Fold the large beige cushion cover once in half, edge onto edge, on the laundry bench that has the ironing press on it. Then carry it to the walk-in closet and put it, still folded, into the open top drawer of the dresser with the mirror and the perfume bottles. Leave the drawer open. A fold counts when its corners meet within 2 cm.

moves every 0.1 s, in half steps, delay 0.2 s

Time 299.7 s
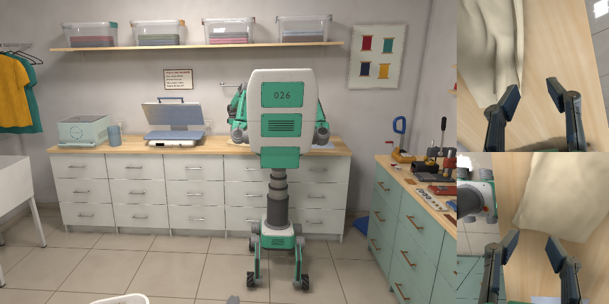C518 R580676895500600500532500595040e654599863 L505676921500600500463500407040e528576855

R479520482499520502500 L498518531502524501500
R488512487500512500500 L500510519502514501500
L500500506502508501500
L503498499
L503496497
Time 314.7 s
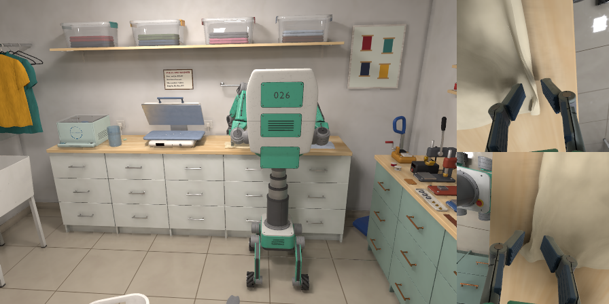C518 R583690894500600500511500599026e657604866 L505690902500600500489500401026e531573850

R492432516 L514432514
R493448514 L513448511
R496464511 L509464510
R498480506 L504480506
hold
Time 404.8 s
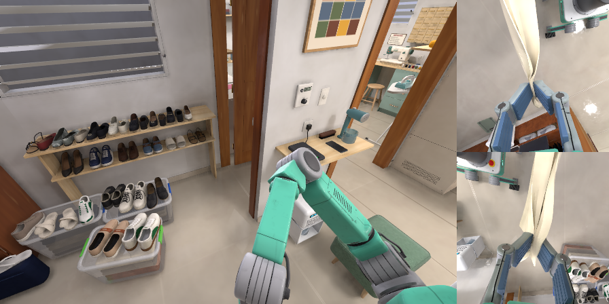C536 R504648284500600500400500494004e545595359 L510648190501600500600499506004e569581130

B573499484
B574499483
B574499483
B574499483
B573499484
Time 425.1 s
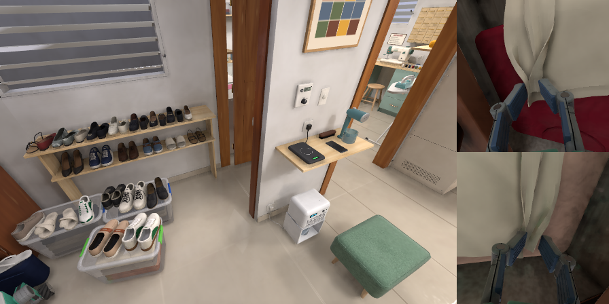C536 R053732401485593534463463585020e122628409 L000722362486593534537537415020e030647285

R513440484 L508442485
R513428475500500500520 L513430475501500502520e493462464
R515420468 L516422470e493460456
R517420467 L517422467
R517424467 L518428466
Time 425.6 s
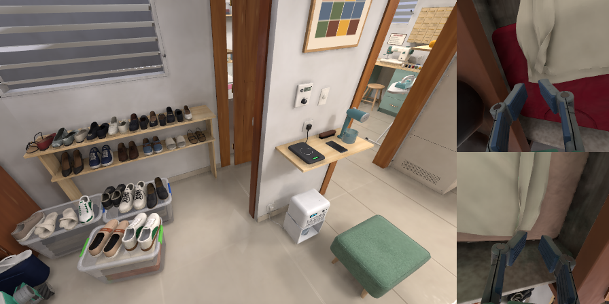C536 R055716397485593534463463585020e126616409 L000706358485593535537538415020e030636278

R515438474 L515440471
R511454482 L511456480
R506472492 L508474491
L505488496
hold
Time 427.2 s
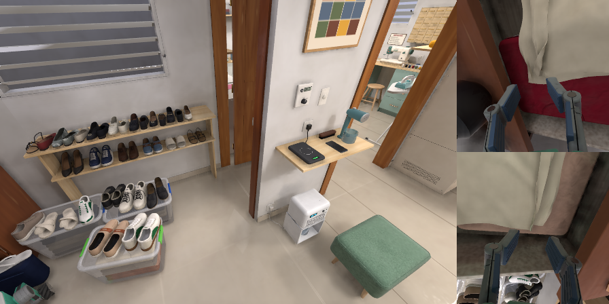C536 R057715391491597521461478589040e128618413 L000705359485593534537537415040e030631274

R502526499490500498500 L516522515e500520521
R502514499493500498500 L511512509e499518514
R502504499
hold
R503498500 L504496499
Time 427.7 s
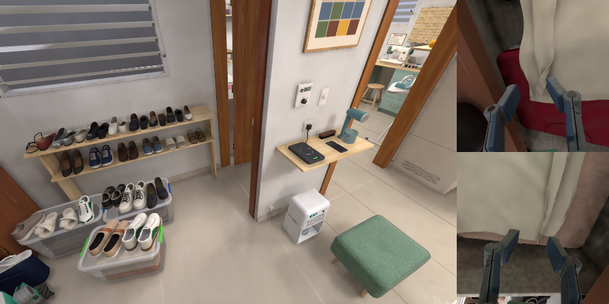C536 R056722392495599513460486591040e126625416 L000711364485593534537537415040e030634278

hold
R503498503501500502494 L503496500500500500496
R504502505504500502500 L503502497496500498500
R504508510508500503485 L503508495492500497490
R503516516512500505500 L501516492488500495500
R504522520515500508483 L502522490485498495488
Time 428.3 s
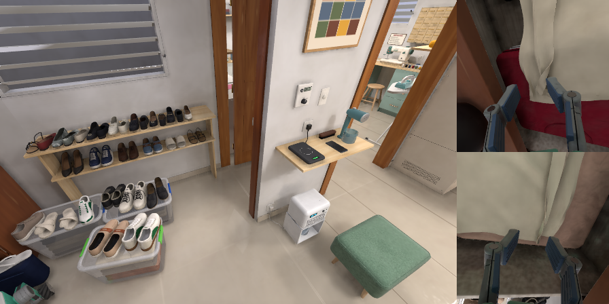C536 R056722392494599514460485590040e126625416 L000712363486593533537536415040e030635278

R503526516511500506500 L502524496489500496500
R502526511505500503500 L501524502493500498500
R499524508 L501520504
R500518506 L501516504
R501510504 L501508502
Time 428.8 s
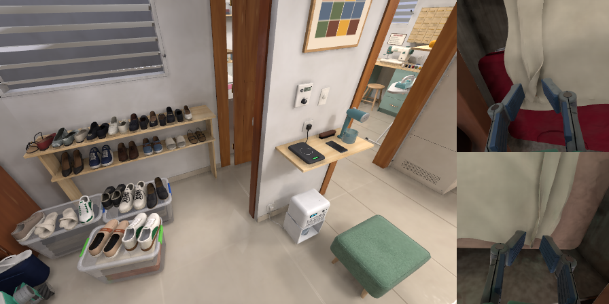C536 R056730396489597524461474588023e124627413 L000719362490597524539526412028e031640286

R503506503 L503502500
hold
hold
hold
R501498502 L503498503
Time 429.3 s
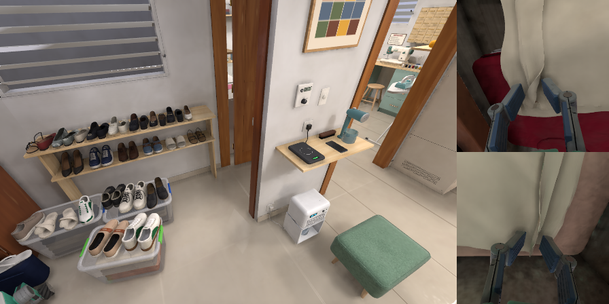C536 R056733397489597524461474588023e124629413 L000722363490597523539526412028e031641286

R501500504500500500477 L503498503501500502472
R501502504 L503498503
hold
R503496500
L504496499
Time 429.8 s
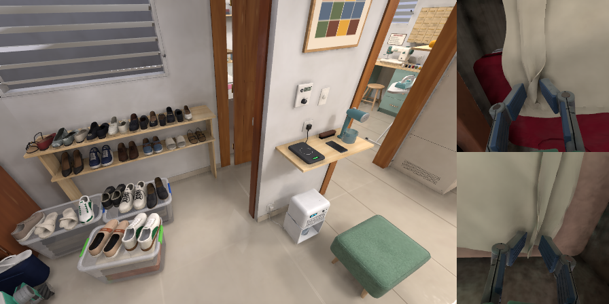C536 R056734398490597524461474588003e123630414 L000722363489596524539526412003e031642287

hold
hold
hold
hold
hold
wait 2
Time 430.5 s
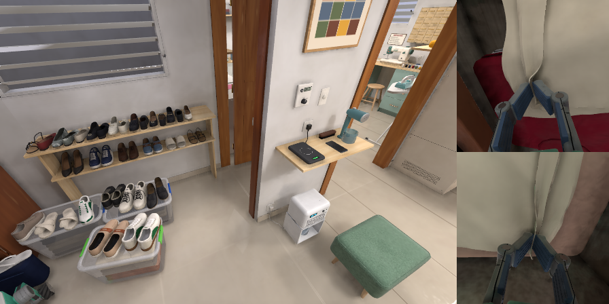C536 R056733398489597524461474588003e124630414 L000722363489596524539526412003e031642287

hold
hold
hold
hold
hold
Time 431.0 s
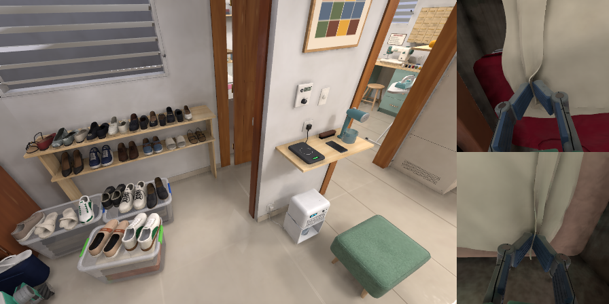C536 R056734398489597524461474588003e124630414 L000722363489596524539526412003e031642287

R503492500 L503490500
R503484500 L501484502
R501476502 L500476503
R501472502 L500472503
R501472504500502500500 L497470503
R498472504 L495470504499500498500
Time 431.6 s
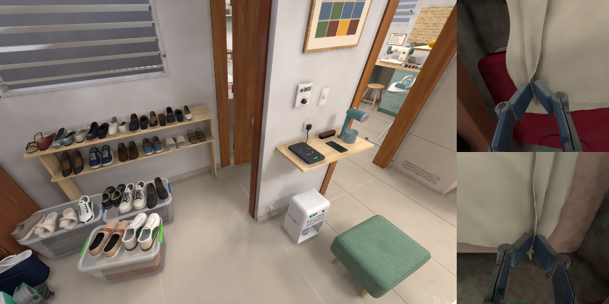C536 R055730398489597524461474588003e125627414 L000718364489596524539526412003e032640287

R497474505 L494472508
R497478508 L491476511498500501500
R498482510 L489482512
R497486508 L491486511
R497490505 L495490507
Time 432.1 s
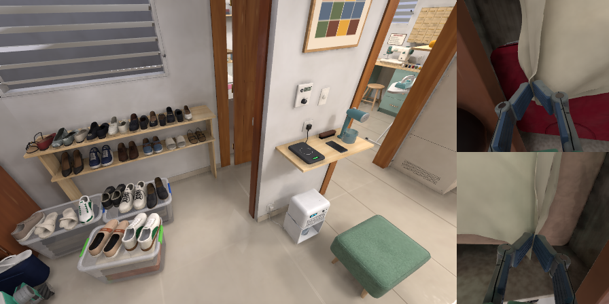C536 R054724400490597524462474589003e126625415 L000713366490597523539525411003e033641292

R500492503 L498492504
hold
hold
hold
hold
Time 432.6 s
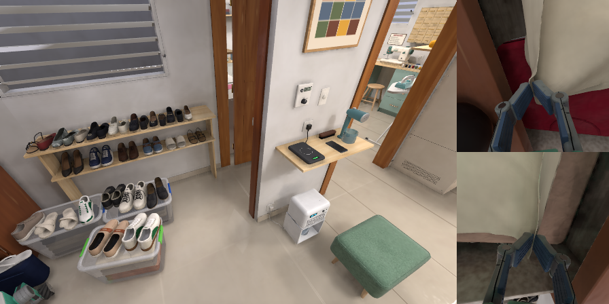C536 R053723401490597524462474589003e126624415 L000712368490597523539525411003e034642295

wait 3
R503504503 L504502499
R501510504 L501508502
R498516507 L501516504
R498522507501498502500 L502520506
R500524506 L501522504
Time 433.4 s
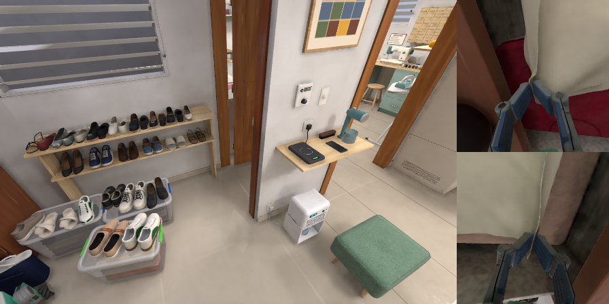C536 R053725401490597524462474589003e125626415 L000713368490597523539525411003e035644297

R500524506 L503522503501500502500
R502522506 L504520502
R503518503500500500500 L503516500
R503510500 L506510500
R503506500 L507506499
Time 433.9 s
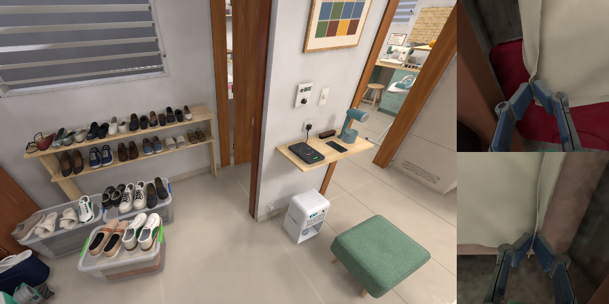C536 R052732403489596524461474588003e124631415 L000720369489597524539526412003e036650300

hold
R503498500
hold
hold
hold
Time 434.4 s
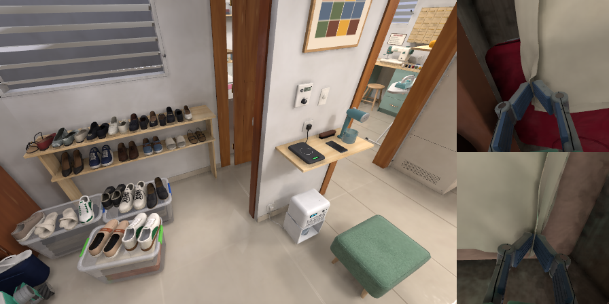C536 R052733403489596524461474588003e124632415 L000722370489597524539526412003e036651300

hold
L507494496
hold
hold
hold
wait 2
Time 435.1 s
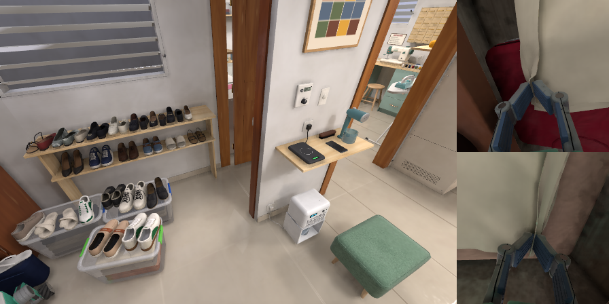C536 R052733403489596524461474588003e124632415 L000722369489597524539526412003e036650300

L506496498500500500500
hold
R504492499 L507490496
R505484496499500498500 L508482493499500498500
R506472492 L506470489
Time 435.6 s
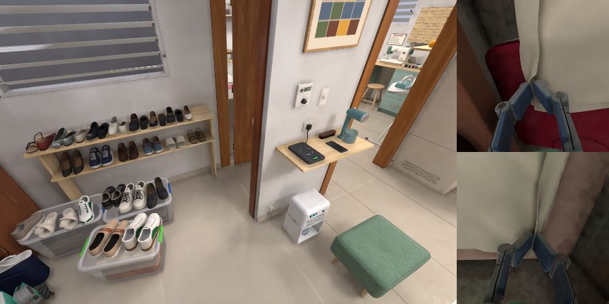C536 R052733403489596524461474588003e124632415 L000722369490597524539526412003e036650299

R509460489496500498500 L508460488496500498500
R512454487495500497500 L508452485493500498500
R513452484492500497500 L511450482492500497500e503490503
R514454480492500497500 L511452480492500497500
R516454478490500495500 L512456474490500495500
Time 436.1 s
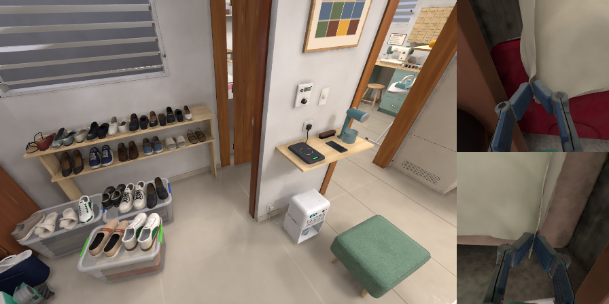C536 R054723399491598520461479589003e126626417 L000712366492598520539521411003e035644297

R517458474488500495500e508484503 L512454471488500495500
R516460473488500495500e507490505 L515458468488500495500
R518460472486500493500e507494508 L514458467486500496500
R518460472486500493500e508494509 L514458467485500495500
R517464474488500495500 L515462471486500493500
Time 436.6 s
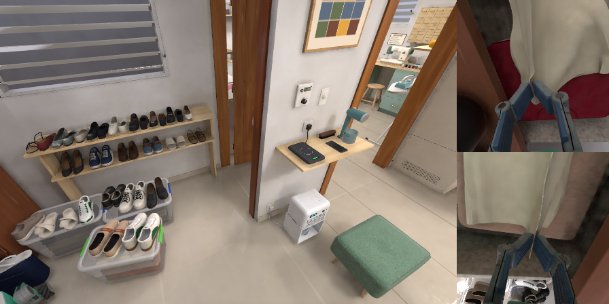C536 R058712392496600509460490591003e130620419 L000701359496599510540510409003e035636294

R517472477490500495500 L512468474489500496500
R513478484493502495500 L509476479492500497500
R509484489495500497500 L507484486493500498500
R507490496 L503490492
R506496500499500498500
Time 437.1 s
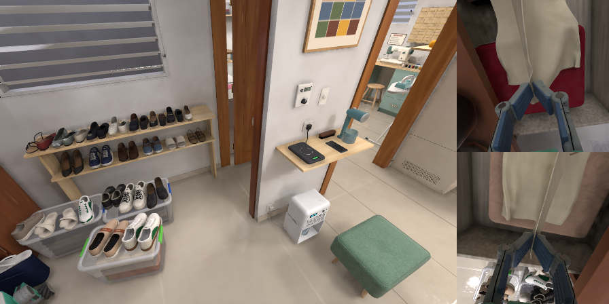C536 R060706387500600501460499592003e131618420 L000695353501600501540501408003e035633294

hold
hold
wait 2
L503494497
R506492495 L505490490
R511486485 L508482482
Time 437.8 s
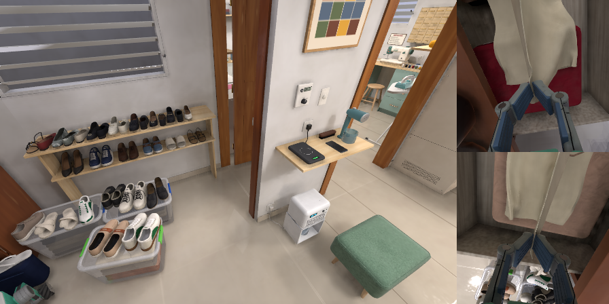C536 R061705386500600500460500592003e132618421 L000694353501600500540500408003e035632294

R518476472 L514472470
R523466462 L517464459
R523464456 L520462453
R525466455 L520462453e497474442
R526468454500502500500 L519466452498500501500
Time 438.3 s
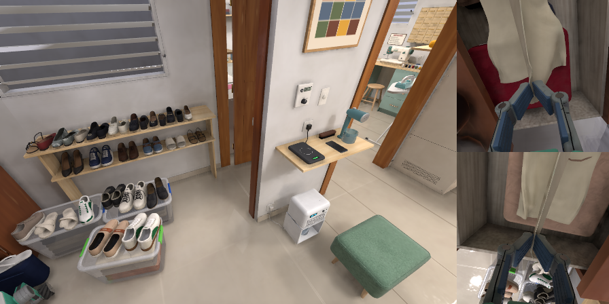C536 R064699378500600500460500591003e133612418 L000687345500600500540500408003e034623281

R525472452 L521468450
R525476449 L522472449
R526478451 L522476449
R523482456 L519482455
R520486465 L515484463
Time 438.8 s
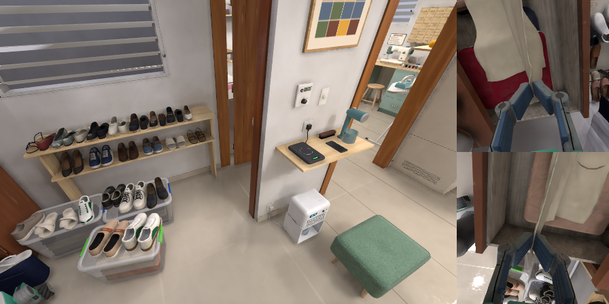C536 R070692365500600500460500592003e134606413 L000680332500600500540500408003e035615264

R516492476 L510488475
R511494485 L507490486
L502494493
hold
L502496499
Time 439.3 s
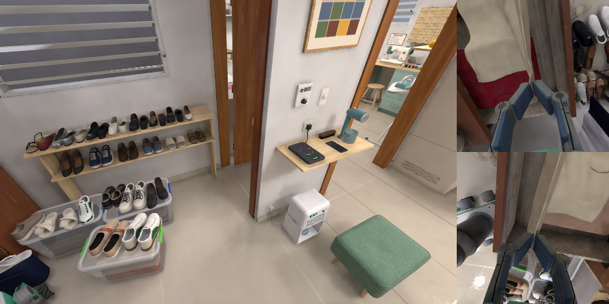C536 R073690359500600500460500592003e134604410 L000678326500600500540500408003e036612257

hold
R506498500
hold
hold
hold
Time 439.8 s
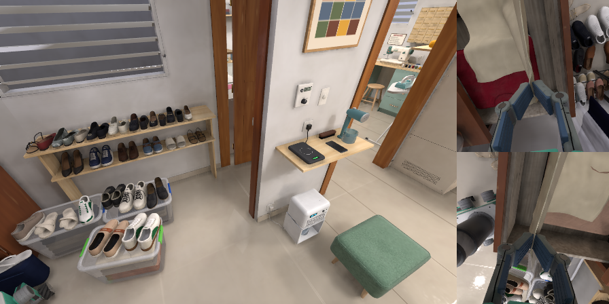C536 R073690359500600500460500592003e134604410 L000678326500600500540500408003e036612257

hold
hold
hold
hold
hold
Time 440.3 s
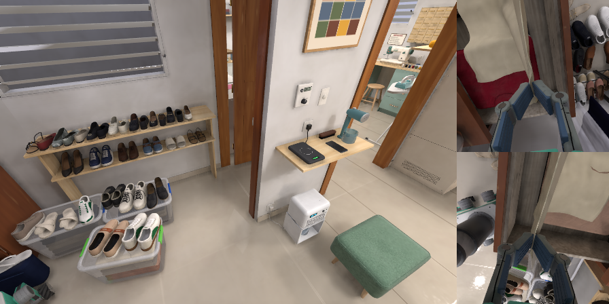C536 R073689359500600500460500592003e134604410 L000678326500600500540500408003e036612257

hold
hold
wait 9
R499504508 L497502508
R496512517 L493510517e491520521
R492522528 L486520530
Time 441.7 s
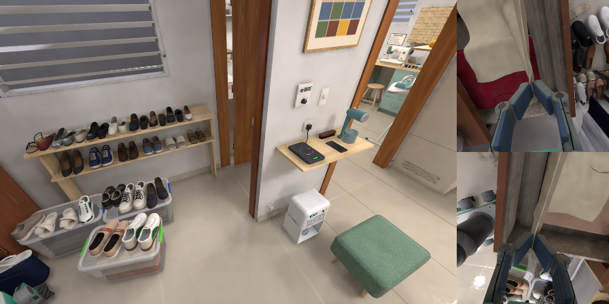C536 R073690359500600500460500592003e134604410 L000678326500600500540500408003e035613258

R487528537 L483526538
R487532543 L483530544500500503500
R487532543 L481532545501500504500
R486534541 L481532545503500503500
R483536541 L483534544503500503500
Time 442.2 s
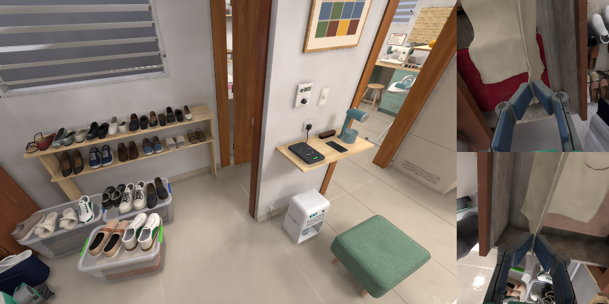C536 R069697367500600500460500592003e132610415 L000685335500600499540499408003e033619270

R483538541 L483536541503500503500
R483538541 L484536540504500505500
R484538540 L484536540
R484540540 L486538539505500503500
R483540541503498500500 L486538539505500503500
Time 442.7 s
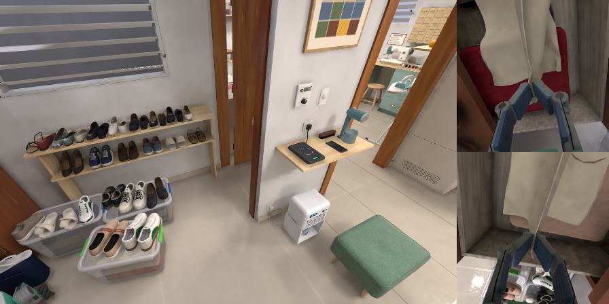C536 R064707378500600500460500592003e130618418 L000696347499600502540502408003e033628284

R483540541504498502500 L486538539507500505500
R483540538507500502500 L486538539510500505500
R482540537510500505500e483526486 L487538537511500506500
R480542535514500507500e483526483 L488538535515498508500
R480542535515500508500e483528483 L488538535518500508500
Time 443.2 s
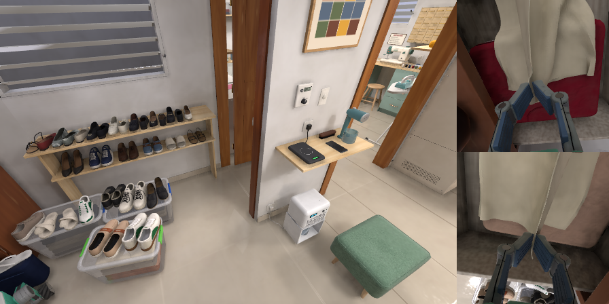C536 R058718388500600503460497592003e127626419 L000707358496600508540509409003e034639295

R482540531515500508500 L489536530517500507500
R485536529515500508500 L492536528514500507500
R489530520512500505500 L496530520510500505500
R492524515510500505500 L499522514507500505500
R497516508 L502512509
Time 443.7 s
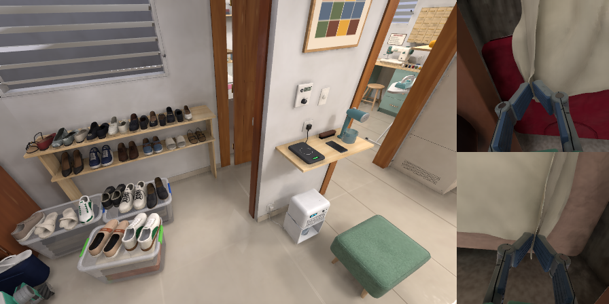C536 R053729396494599514460485591003e124630415 L000717366491597520539522411003e035647298

R498508504504500502500 L505506503
L506500500501500502500
R501498502501500502500
hold
L506494498
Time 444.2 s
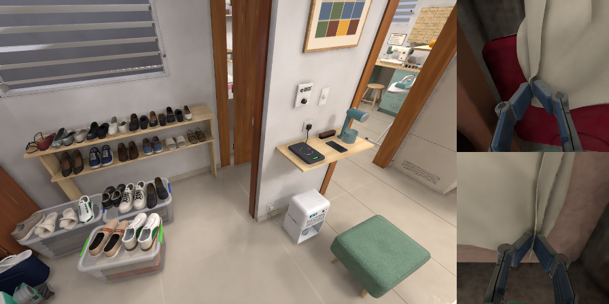C536 R051733398492598519461479590003e123633413 L000722368489596524538526412003e036651300

hold
hold
hold
hold
hold
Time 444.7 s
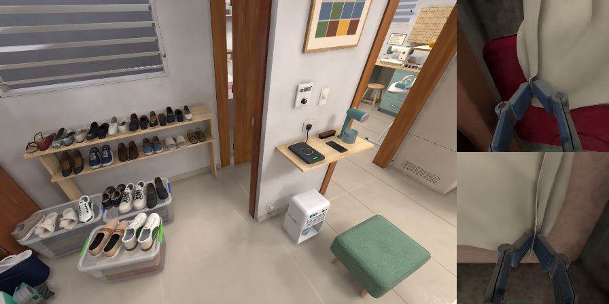C536 R051733398492598519461479590003e123633413 L000722368489596524538526412003e036651300

hold
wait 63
R503498500500500500515 L506496498500500500515
R503498500500500500509 L506496498500500500509
hold
hold
